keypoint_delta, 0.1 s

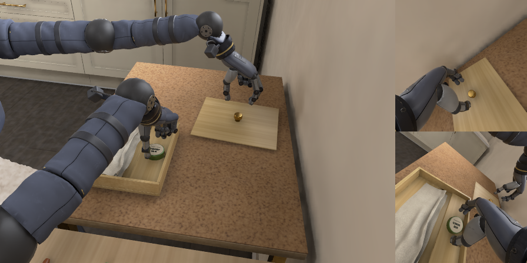R -85 504 607, 0 100 0, 31 0 95, 67, tips 15 5 125, 23 88 126, 6 88 126, -10 40 66, -21 39 60. L 143 469 784, 0 100 0, -99 0 14, 52, tips 15 -14 125, 24 -81 125, 6 -81 125, -10 -41 66, -21 -39 60. Base. Camera 557, 3 61 80, 100 -5 0

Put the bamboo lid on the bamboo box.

R500483500t500500500i500501500m500500500r500500500l501501500 L500500500t500500500i500500500m500500500r500500500l500500501 B500500500
